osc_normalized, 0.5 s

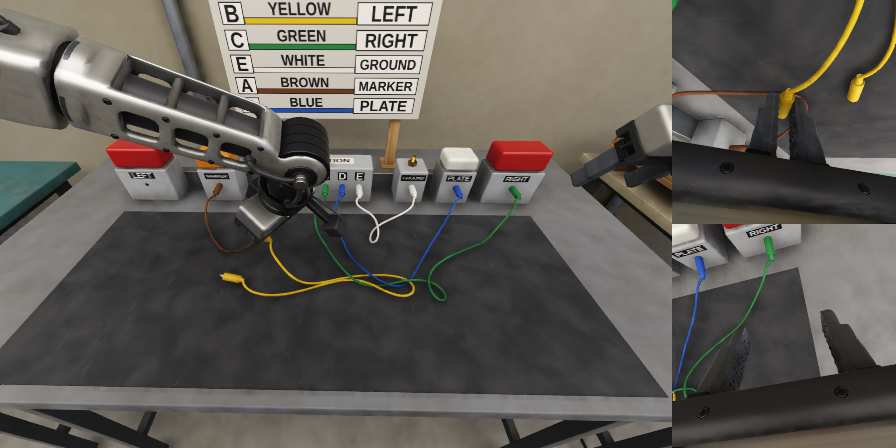R 449 -384 172, 50 -1 -86, -2 -100 0, 66. L 454 125 55, 28 41 -87, -83 56 0, 11. Base. Head 0 43. Camera 123 0 386, 73 0 -68, 0 -100 0

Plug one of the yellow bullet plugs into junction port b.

[0.000, 0.000, 0.000, 0.000, 0.000, 0.000, -0.19, 0.114, -0.184, 0.027, -0.007, -0.005, -0.509, 1.00, 0.000, 0.000, 0.000, 0.000, 0.000]
